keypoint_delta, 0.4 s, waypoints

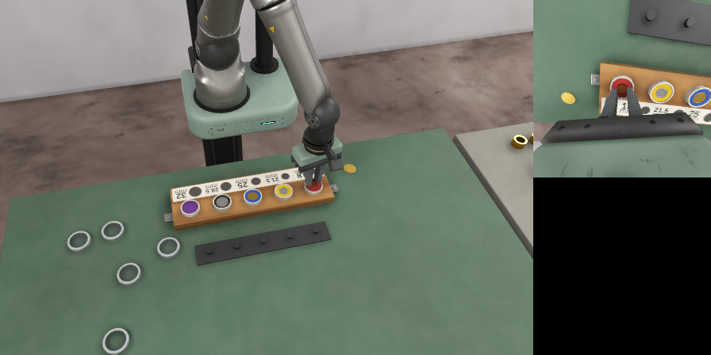R 121 868 715, 0 100 0, -90 0 -43, 16. Base. Camera 919, 0 77 64, 100 0 0

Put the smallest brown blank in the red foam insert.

R499506500493499500506499506 B500500500
